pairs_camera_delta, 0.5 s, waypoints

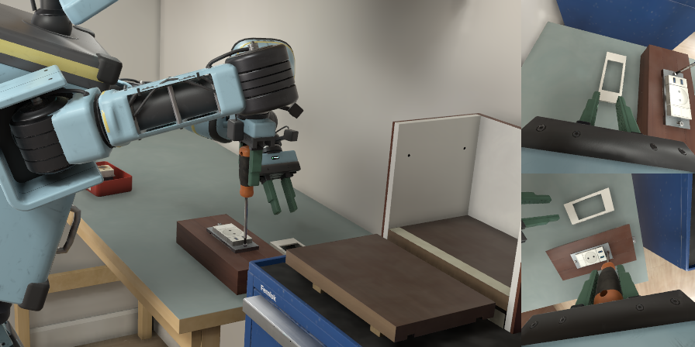R -22 6 1684, -6 95 30, 43 29 -85, 33. L 51 73 1875, 27 92 -29, -87 11 -48, 30. Base. Camera 728, 5 -95 -31

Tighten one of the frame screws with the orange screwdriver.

R: position x=+0 y=+4 z=-2 rotation rx=-3.1 ry=+61.0 rz=+19.8 grip=-33 | L: position x=+0 y=+0 z=+0
